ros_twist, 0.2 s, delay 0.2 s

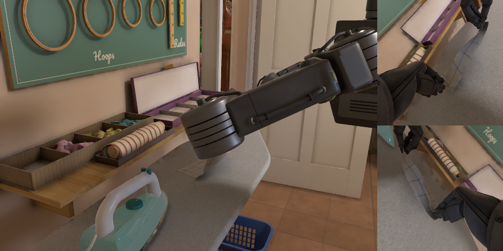R 433 -130 989, 6 3 -100, 91 41 7, 0, tips 12 39 104, 15 44 106, 2 39 105, -11 39 102, -23 40 91. L 443 72 988, 6 -3 -100, -89 45 -7, 0, tips 12 -41 103, 19 -45 106, 3 -37 104, -11 -39 102, -23 -39 92. Base. Camera 37 911 1366, 48 -82 -30, -87 -50 0

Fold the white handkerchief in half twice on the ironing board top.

right_twist: {linear: {x: -0.003, y: 0.000, z: 0.000}, angular: {x: -0.01, y: 0.00, z: 0.00}}
right_gripper: {position: 0.000}
right_thumb: {thumb_x: 0.000, thumb_y: 0.000, thumb_z: 0.000}
right_index: {index_x: 0.000, index_y: 0.000, index_z: 0.000}
right_middle: {middle_x: 0.000, middle_y: 0.000, middle_z: 0.000}
right_ring: {ring_x: 0.000, ring_y: 0.000, ring_z: 0.000}
right_little: {little_x: 0.000, little_y: 0.000, little_z: 0.000}
left_twist: {linear: {x: -0.001, y: -0.001, z: -0.002}, angular: {x: 0.00, y: 0.01, z: -0.01}}
left_gripper: {position: 0.000}
left_thumb: {thumb_x: 0.000, thumb_y: 0.000, thumb_z: 0.000}
left_index: {index_x: 0.000, index_y: 0.000, index_z: 0.000}
left_middle: {middle_x: 0.000, middle_y: 0.000, middle_z: 0.000}
left_ring: {ring_x: 0.000, ring_y: 0.000, ring_z: 0.000}
left_little: {little_x: 0.000, little_y: 0.000, little_z: 0.000}
cmd_vel: {linear: {x: 0.000, y: 0.000}, angular: {z: 0.00}}
